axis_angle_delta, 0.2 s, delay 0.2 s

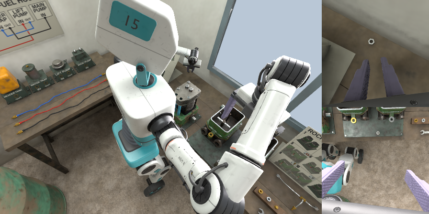R 247 -365 536, 0 0 -100, 0 -100 0, 128. L 624 339 93, 28 32 -90, 74 -67 -1, 25. Base. Camera -118 -462 1036, 29 51 -81, 87 -49 1

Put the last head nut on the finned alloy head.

left position: 3.5 3.5 -4.7; rotation: 0.39 -0.45 0.80 7.9
base: 0.0 0.0 0.0
